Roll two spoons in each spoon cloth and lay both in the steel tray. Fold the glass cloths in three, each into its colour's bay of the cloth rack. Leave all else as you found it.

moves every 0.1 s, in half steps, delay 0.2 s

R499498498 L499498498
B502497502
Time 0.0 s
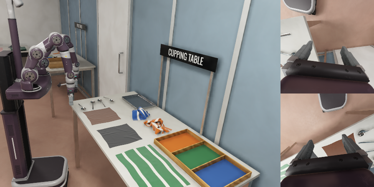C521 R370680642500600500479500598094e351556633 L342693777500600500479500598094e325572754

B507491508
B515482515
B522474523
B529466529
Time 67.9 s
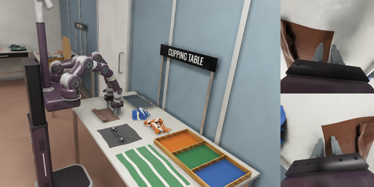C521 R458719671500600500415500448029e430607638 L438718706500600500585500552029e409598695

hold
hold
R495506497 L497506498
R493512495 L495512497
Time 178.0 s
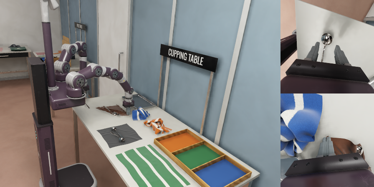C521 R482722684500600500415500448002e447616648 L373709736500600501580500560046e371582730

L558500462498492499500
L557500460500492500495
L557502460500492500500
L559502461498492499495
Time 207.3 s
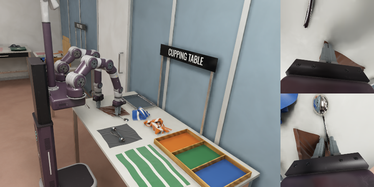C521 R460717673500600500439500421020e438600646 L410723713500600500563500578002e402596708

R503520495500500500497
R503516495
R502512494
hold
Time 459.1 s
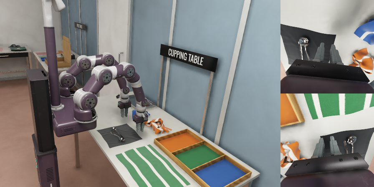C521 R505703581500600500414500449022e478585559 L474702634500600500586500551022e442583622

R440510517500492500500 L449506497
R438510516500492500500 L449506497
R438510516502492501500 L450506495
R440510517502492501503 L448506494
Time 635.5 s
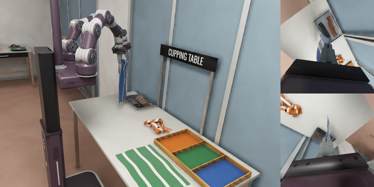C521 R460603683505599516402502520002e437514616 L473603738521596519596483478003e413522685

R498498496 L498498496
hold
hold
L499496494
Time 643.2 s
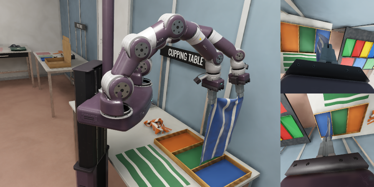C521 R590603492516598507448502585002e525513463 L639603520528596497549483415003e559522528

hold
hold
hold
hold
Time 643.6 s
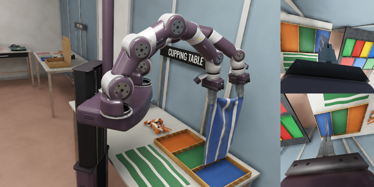C521 R591603492516598507448502585002e525513463 L639603520528596497549483415003e559522528

hold
hold
hold
hold
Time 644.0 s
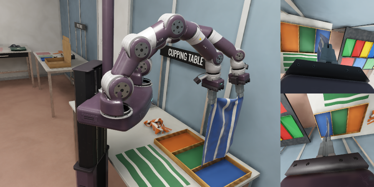C521 R590603492516598507448502585002e525513463 L639603520528596497549483415003e559522528

hold
hold
hold
hold
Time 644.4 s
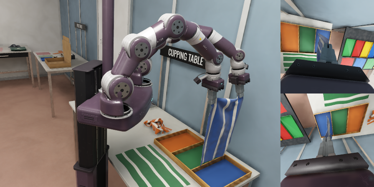C521 R590603492516598507448502585002e525513463 L639603520528596497549483415003e559522528

hold
hold
hold
hold
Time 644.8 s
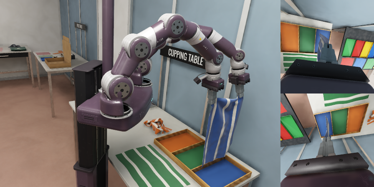C521 R590603492516598507448502585002e525513463 L639603520528596497549483415003e559522528

hold
hold
hold
hold
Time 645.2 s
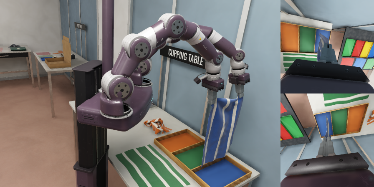C521 R590603492516598507448502585002e525513463 L639603520528596497549483415003e559522528

hold
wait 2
R499498496 L499498496
R500498492 L501498494500500498500
R503498487 L502498491
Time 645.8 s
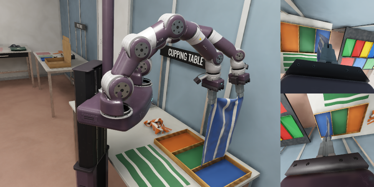C521 R591603492516598507448502585002e525514463 L640603520528596497549483415003e559522528

R505498485500500498500 L506498488500500498500
R509498484 L509498484499500496500
R510498481500502498500 L510498481499502494500
R512496479 L512498479499502494500
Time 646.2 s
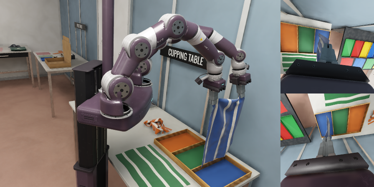C521 R593603489516598507447502585002e526514462 L641603518530595497549482415003e560523527

R513496477 L514498479499500494500
R513498477498500498500 L516498478499500494500
R515500476 L515498476497500495500
R515498476500502498500 L515498476497500495500
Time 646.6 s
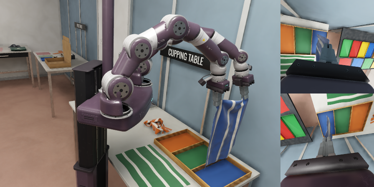C521 R596603485517598507448503585002e528515460 L645604514533594496548480415003e561525525

R513498477 L517498476499502494500
R511498475500502498500 L518498478499502494500
R513498475 L516498478499500494500
R513500475500500498500 L516498478499500494500
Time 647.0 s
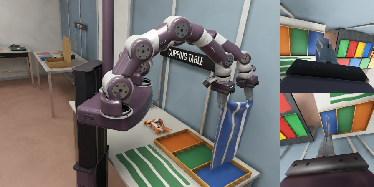C521 R600603480518598506449504586002e530516458 L649604509536593494547477415003e564527523

R513502475497500497500 L516498478496500493500
R515500474 L514498479
R513498475 L514496479499502494500
R511496477500502498500 L514496480499502494500
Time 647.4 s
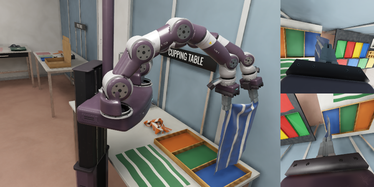C521 R604604475519598505449506586002e532517456 L653604504539592492546473415003e565530521

R512496479 L512498481499500494500
R510498481 L511498483499500494500
R507498484 L510498488
R505498487 L506498490497500497500
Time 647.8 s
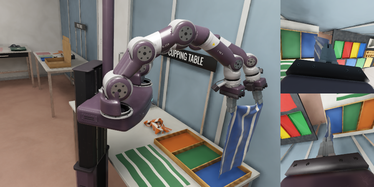C521 R608604470520598505450506586002e534519454 L657604500542590491544471415003e567532519

R504498489 L504498491
R500496492500500498500 L503498493499500496500
R499496494 L501498496
R497498497
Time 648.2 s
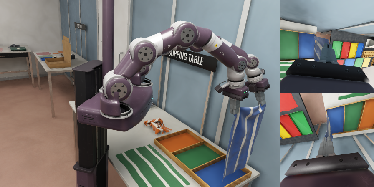C521 R609604468520598504450506586002e535519453 L659604498544589490544469416003e568533518

hold
hold
R496500499 L498500500
R496512499e502516500 L498512500e504522499
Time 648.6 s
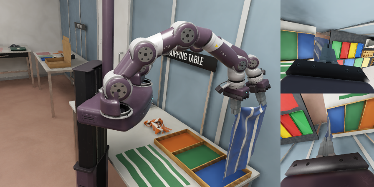C521 R610604467520598504450507586002e535519453 L659604498544589490544469416003e568534518

R496528499e502534500 L498528500e504538499
R496542499e502546502 L498542500e504548499
R498548498e504548501 L500548500e506550499
R496548499e504546501 L498548500e506550499
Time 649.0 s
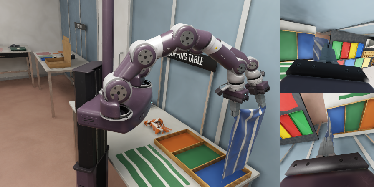C521 R610609467520598504450507586002e535525453 L659609498544589490544469416003e568540518

R496542499e502544502 L498542500e504546499
R494534499e500542500 L498534500e502544500
R494520499e498534500 L496520501e502536500
hold
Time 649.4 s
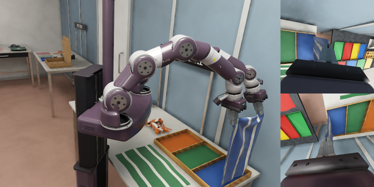C521 R610619467521598504450507586002e535535453 L659620498544589490544469416003e568550518

hold
hold
hold
hold
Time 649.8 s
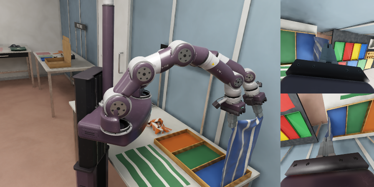C521 R610621467521598504450507586002e535537453 L659621498544589490544469416003e568551518

hold
hold
hold
hold
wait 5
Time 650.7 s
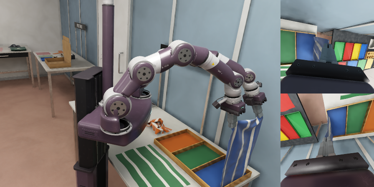C521 R610621467520598504450507586002e535537453 L659621498544589490544469416003e568551518

R494504499 L500508502
R493510497500502500500 L503518503502500498500
R494512499 L501518504
R492514500 L499516504
R492516500 L499514504
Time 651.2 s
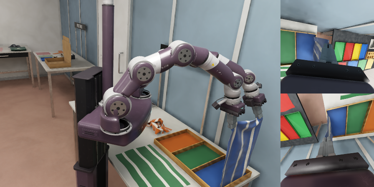C521 R610623467521598504450507587002e535537453 L659624498544589490543469415003e568553518

R492516500 L497514503
R492514500 L497514503
R492512502 L497514503
R491508506 L496510509
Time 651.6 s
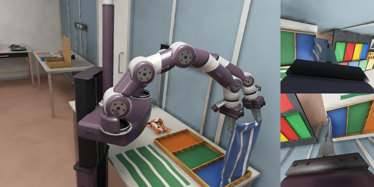C521 R609627467521598504450507587002e536539454 L659628498544589490543469415003e569554518

R488504511 L495504513
R487502513 L493502516502500500500
R485502514 L491502516504500499500
R486502511 L491502514
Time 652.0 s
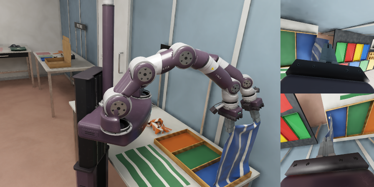C521 R608629469521598504450507587002e536539455 L658630500544589490543469415003e568554519

R486502511 L489502515502498498500
R486502511 L489502515
R486502511502500500500 L489500515
R486500511 L491500514
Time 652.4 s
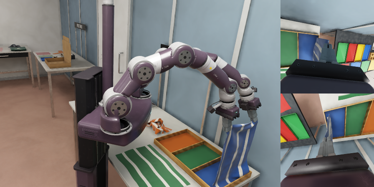C521 R606629472521598504450507587002e535539456 L656631503544589491544470415003e567552521

R487500513 L491502516504500499500
R487500513 L491502516
R487502513500500502500 L493500514
R487502513 L491500514
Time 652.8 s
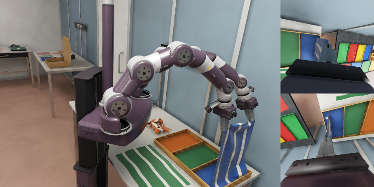C521 R605630475521598505450506587002e534538458 L654631506544589492544471415003e566550522

R489502513 L491502514502498498500
R488506511502500500500 L491506514
R486510511 L491510514
R486512511 L493512514502500498500
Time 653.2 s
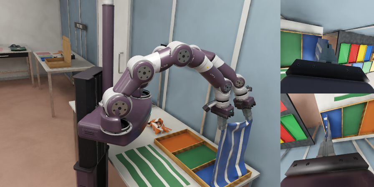C521 R603632479520598505450505587002e534539459 L652632510545589493544471415003e565549523

R486512511 L492514512504500499500
R486512511 L490514512
R486514511 L491516514
R486514511 L491516514
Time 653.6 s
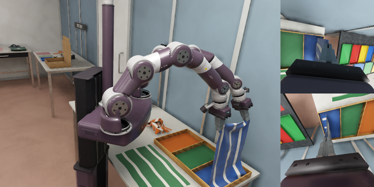C521 R601634481520598506450505587002e534540461 L651635512544589494544472415003e565550524

R486514511502498502500 L491514514502500498500
R486514511 L493514516
R486514511 L493514516
R486512509 L493510514503498497500
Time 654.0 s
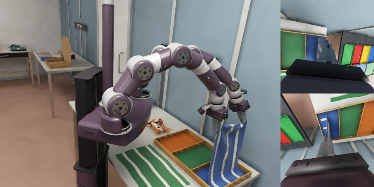C521 R600638484520598507450504586002e534541462 L649639515545589494544472415003e565551526

R487508507 L494506510
L497500505
hold
hold
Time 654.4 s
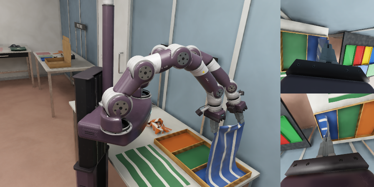C521 R598640486520598507450504586002e534542463 L648642517545589495545473415003e564551526

hold
hold
hold
hold
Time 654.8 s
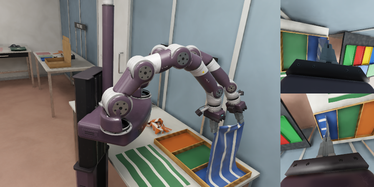C521 R598640486520598507450504586002e534542463 L648641518545589495545473415003e564551526

hold
hold
hold
hold
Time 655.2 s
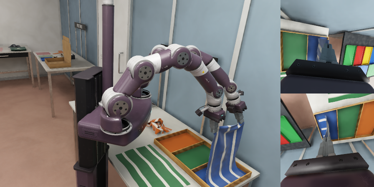C521 R598640486520598507450504586002e534542463 L648641518545589495545473415003e564551526

hold
hold
hold
R492504502 L498502502
R489508507 L495508507
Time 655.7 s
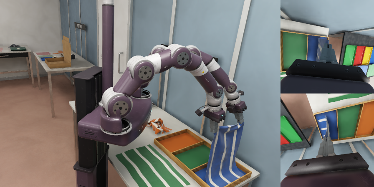C521 R598640487520598507450504586002e534542463 L648641518545589495545473415003e564551526

R486512509 L492514512
R485518514 L491516516
R485522514502500500500 L490520519502500500500
R485520514 L490520519504500499500
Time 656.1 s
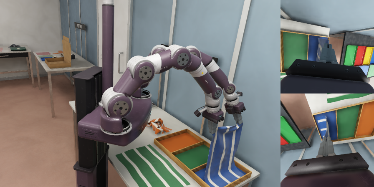C521 R597643489519598507450504586002e535544465 L647645520545589495545473415003e564552527

R483520514 L489520517
R481522515 L489520517
R483522514500500502500 L490520519503498497500
R485520514 L491518516
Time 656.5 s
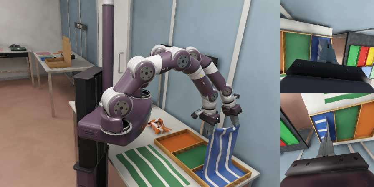C521 R595648493520598508450503586002e535546467 L644650523545589496545474414003e565553529

R489516507 L496516509
R493514497 L500514502
R494514493 L503514497
R496516491 L503514495
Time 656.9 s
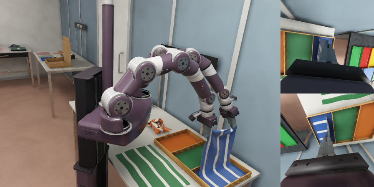C521 R594653494519598508450503586002e536549469 L643654525545589498545475414003e565555529

R502520483 L508518488500500498500
R505524476 L514524480499502496500
R508526474 L515524476499502496500
R510526471498502498500 L517522476497500497500
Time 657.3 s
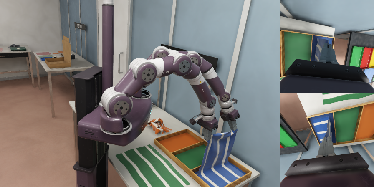C521 R595657492519598508450503586002e538552468 L645659523545589497545474414003e568560528

R508526472 L515524476
R506526474 L513524477499500496500
R506526474 L515524476499500494500
R506526472 L515524476
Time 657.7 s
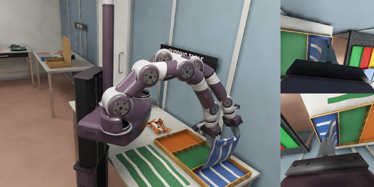C521 R599664486520598507450504587002e542557466 L648664517545589495544473415003e570566526

R508524472498500498500 L513524477497500497500
R508526472 L515524476
R508526472 L515524476499502496500
R508526470 L517524474499502494500
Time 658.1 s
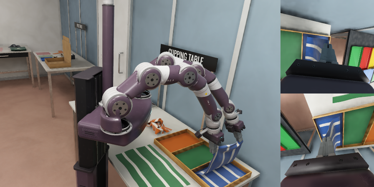C521 R602670481520598506450505587002e545562463 L651671512546589493544471415003e573573523

R506526470498500500500 L515524476
R508526472 L515524476497500497500
R508528474 L515524476
R507528476498500498500 L515526476499500496500
